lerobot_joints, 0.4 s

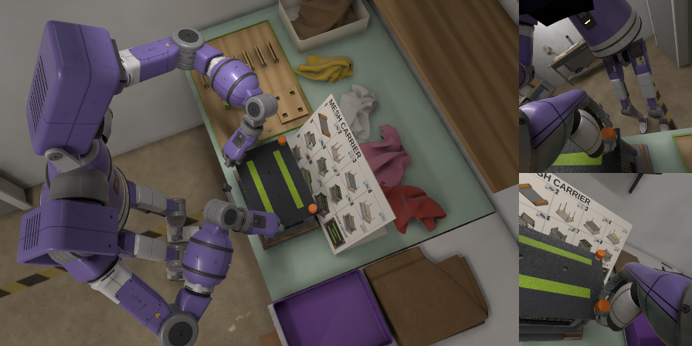R joints 54 42 -60 124 19 -90 71, 434 -121 189, 0 1 -100, 99 -12 0, 17, tips 15 30 124, 24 62 125, 6 63 125, -10 42 56. L joints 71 40 -68 96 102 -90 -89, 364 109 190, 0 0 -100, 77 63 0, 17, tips 16 -30 124, 24 -62 125, 6 -63 125, -10 -44 55. Torso joints 504. Base. Camera 454 -413 1414, -2 35 -94, 100 -8 -5
{"right_j1.pos": 53.8, "right_j2.pos": 41.6, "right_j3.pos": -59.8, "right_j4.pos": 123.8, "right_j5.pos": 19.4, "right_j6.pos": -90.5, "right_j7.pos": 71.0, "right_grip.pos": 18, "right_thumb_x.pos": 15.3, "right_thumb_y.pos": 30.4, "right_thumb_z.pos": 123.9, "right_index_x.pos": 24.4, "right_index_y.pos": 62.1, "right_index_z.pos": 125.3, "right_middle_x.pos": 6.0, "right_middle_y.pos": 63.2, "right_middle_z.pos": 125.1, "right_ring_x.pos": -10.0, "right_ring_y.pos": 42.2, "right_ring_z.pos": 56.0, "left_j1.pos": 71.4, "left_j2.pos": 40.0, "left_j3.pos": -68.4, "left_j4.pos": 96.3, "left_j5.pos": 101.6, "left_j6.pos": -90.3, "left_j7.pos": -89.3, "left_grip.pos": 18, "left_thumb_x.pos": 15.9, "left_thumb_y.pos": -30.5, "left_thumb_z.pos": 124.1, "left_index_x.pos": 23.7, "left_index_y.pos": -62.1, "left_index_z.pos": 125.1, "left_middle_x.pos": 5.7, "left_middle_y.pos": -62.8, "left_middle_z.pos": 125.2, "left_ring_x.pos": -10.3, "left_ring_y.pos": -43.6, "left_ring_z.pos": 55.4, "t1.pos": 504.0, "forward.pos": 0.0, "left.pos": 0.0, "turn_left.pos": 0.0}

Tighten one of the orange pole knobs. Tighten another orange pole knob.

{"right_j1.pos": 53.6, "right_j2.pos": 34.8, "right_j3.pos": -59.8, "right_j4.pos": 121.4, "right_j5.pos": 14.0, "right_j6.pos": -104.3, "right_j7.pos": 83.0, "right_grip.pos": 19, "right_thumb_x.pos": 15.2, "right_thumb_y.pos": 29.4, "right_thumb_z.pos": 124.0, "right_index_x.pos": 24.4, "right_index_y.pos": 63.1, "right_index_z.pos": 125.3, "right_middle_x.pos": 6.1, "right_middle_y.pos": 64.3, "right_middle_z.pos": 125.1, "right_ring_x.pos": -10.0, "right_ring_y.pos": 41.4, "right_ring_z.pos": 56.0, "left_j1.pos": 74.7, "left_j2.pos": 35.3, "left_j3.pos": -72.0, "left_j4.pos": 92.5, "left_j5.pos": 101.3, "left_j6.pos": -98.3, "left_j7.pos": -100.7, "left_grip.pos": 19, "left_thumb_x.pos": 15.8, "left_thumb_y.pos": -29.4, "left_thumb_z.pos": 124.1, "left_index_x.pos": 23.7, "left_index_y.pos": -63.1, "left_index_z.pos": 125.1, "left_middle_x.pos": 5.8, "left_middle_y.pos": -64.0, "left_middle_z.pos": 125.3, "left_ring_x.pos": -10.2, "left_ring_y.pos": -43.7, "left_ring_z.pos": 55.3, "t1.pos": 504.3, "forward.pos": -0.2, "left.pos": -0.1, "turn_left.pos": 0.0}
